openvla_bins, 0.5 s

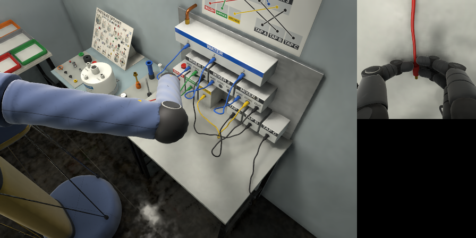R -31 72 1393, 13 65 75, 72 -58 38, 7, tips 0 -18 159, 15 8 160, -15 15 160. Base. Camera 1961, -6 -60 -80

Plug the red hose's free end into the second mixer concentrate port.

128 124 124 128 128 128 0 128 128 128 128 128 128 128 128 128 128 128 128
